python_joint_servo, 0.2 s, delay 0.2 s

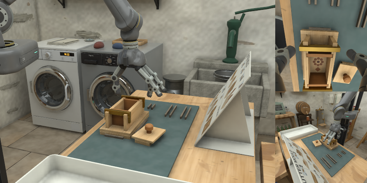R joints -44 43 -42 116 37 43 -21, 548 78 126, 5 0 -100, 94 -33 4, 113, tips 0 -69 177, 30 117 163, 0 68 178, -30 117 163. Torso joints 863. Base. Camera 570 -1037 502, 0 95 -32, 100 0 -1
arm.servo_j([-0.767, 0.755, -0.726, 2.019, 0.651, 0.742, -0.371])
arm.gripper.move(0.113)
arm.move_thumb(0.000, -0.069, 0.177)
arm.move_index(0.030, 0.117, 0.163)
arm.move_middle(0.000, 0.068, 0.178)
arm.move_ring(-0.030, 0.117, 0.163)
torso.move(0.863)
base.move(0.000, 0.000, 0.000)

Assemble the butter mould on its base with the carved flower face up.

arm.servo_j([-0.778, 0.741, -0.743, 2.019, 0.625, 0.762, -0.361])
arm.gripper.move(0.115)
arm.move_thumb(0.000, -0.070, 0.176)
arm.move_index(0.030, 0.124, 0.157)
arm.move_ring(-0.030, 0.124, 0.157)
